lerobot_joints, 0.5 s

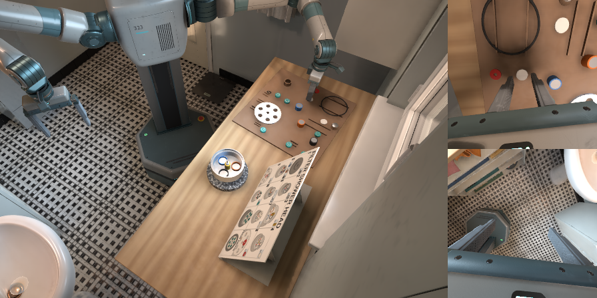R joints -16 125 19 122 -60 73 -142, 446 -403 251, 0 0 -100, 0 -100 0, 128. L joints 92 87 -100 100 -91 82 -125, 458 623 45, 0 0 -100, 67 -74 0, 42. Torso joints 681. Base. Camera 1245 -96 1088, -52 18 -84, 35 94 -1
{"right_j1.pos": -15.8, "right_j2.pos": 125.2, "right_j3.pos": 19.1, "right_j4.pos": 121.8, "right_j5.pos": -60.4, "right_j6.pos": 72.9, "right_j7.pos": -141.9, "right_grip.pos": 100, "left_j1.pos": 92.4, "left_j2.pos": 87.2, "left_j3.pos": -100.4, "left_j4.pos": 100.1, "left_j5.pos": -91.2, "left_j6.pos": 81.9, "left_j7.pos": -124.8, "left_grip.pos": 33, "t1.pos": 680.7, "forward.pos": 0.0, "left.pos": 0.0, "turn_left.pos": 0.0}

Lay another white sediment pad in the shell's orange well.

{"right_j1.pos": -15.8, "right_j2.pos": 125.2, "right_j3.pos": 19.1, "right_j4.pos": 121.8, "right_j5.pos": -60.4, "right_j6.pos": 72.9, "right_j7.pos": -141.9, "right_grip.pos": 100, "left_j1.pos": 90.2, "left_j2.pos": 86.8, "left_j3.pos": -101.4, "left_j4.pos": 99.4, "left_j5.pos": -91.8, "left_j6.pos": 78.7, "left_j7.pos": -124.8, "left_grip.pos": 33, "t1.pos": 680.7, "forward.pos": 0.0, "left.pos": 0.0, "turn_left.pos": 0.0}
